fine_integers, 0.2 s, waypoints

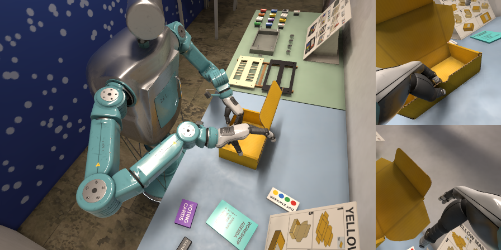R 559 -174 1014, 64 19 -75, 68 32 66, 96, tips 15 -12 123, 21 106 124, 4 106 125. L 431 31 829, -6 -34 -94, -98 19 -1, 0, tips 15 -40 124, 22 -52 124, 4 -51 125. Base. Camera 577 -598 1590, -33 57 -75, 91 39 -11
55881,-17396,101360,14177,21491,7539,9600,1539,-1221,12298,2112,10556,12427,381,10588,12520,43073,3114,82948,18100,-22059,3346,0,1493,-3983,12379,2188,-5205,12445,366,-5092,12474,0,0,0

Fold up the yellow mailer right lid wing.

56143,-19553,100655,12856,22923,8365,9600,1531,-1235,12333,2115,10573,12437,383,10609,12518,43028,3165,82079,18132,-22024,3147,0,1355,-6963,10883,1911,-3491,11642,504,-3979,11870,-5,-3,-1
